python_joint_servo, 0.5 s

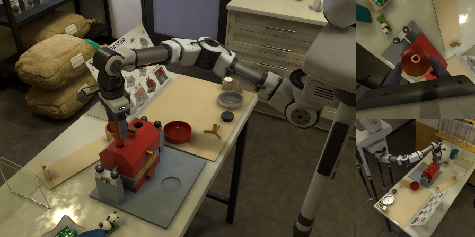R joints -4 109 -83 70 -74 103 10, 686 394 256, 0 0 -100, 92 -39 0, 71. Torso joints 685. Base. Camera 73 991 947, 43 -66 -62, -84 -55 0
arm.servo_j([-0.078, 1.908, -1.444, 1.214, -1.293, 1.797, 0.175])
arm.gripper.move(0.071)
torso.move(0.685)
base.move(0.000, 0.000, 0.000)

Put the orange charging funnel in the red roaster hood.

arm.servo_j([-0.077, 1.902, -1.448, 1.216, -1.297, 1.791, 0.175])
arm.gripper.move(0.061)
